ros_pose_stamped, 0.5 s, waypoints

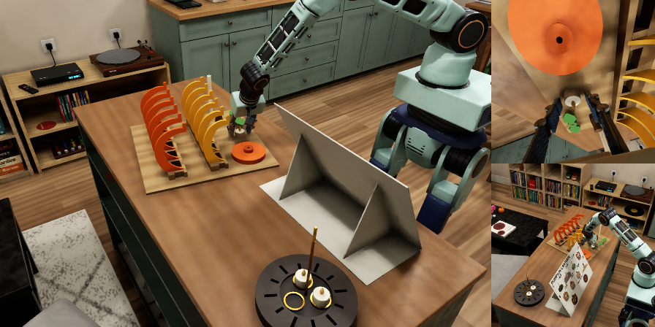R 476 -406 41, -11 -45 -89, 97 -23 0, 53. Base. Camera 1099 568 716, -45 -68 -58, -83 55 0
pose: {position: {x: 0.4756, y: -0.4064, z: 0.0410}, orientation: {x: 0.762, y: 0.601, z: -0.187, w: 0.149}}
gripper: {position: 0.0530}
base: {forward: 0.0000, left: 0.0000, turn_left: 0.000}

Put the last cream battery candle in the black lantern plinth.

pose: {position: {x: 0.4756, y: -0.4067, z: 0.0415}, orientation: {x: 0.762, y: 0.601, z: -0.187, w: 0.149}}
gripper: {position: 0.0000}
